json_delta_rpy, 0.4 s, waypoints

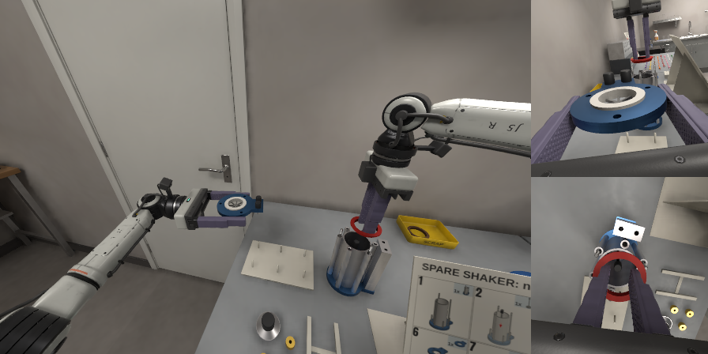R 477 -263 225, -1 0 -100, -98 22 0, 26. L 564 41 216, -6 -100 0, -100 6 1, 100. Base. Camera 162 -4 536, 87 -4 -48, -4 -100 0

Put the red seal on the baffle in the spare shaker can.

{"right": {"position": {"x": 10.9, "y": 18.3, "z": 0.6}, "rotation": {"roll": 0.2, "pitch": -0.2, "yaw": 2.0}, "grip": 0.23}, "left": {"position": {"x": -0.6, "y": 3.0, "z": 1.1}, "rotation": {"roll": 0.0, "pitch": 0.0, "yaw": 0.5}, "grip": 0.71}, "base": {"forward": -1.7, "left": 0.0, "turn_left": -1.8}}
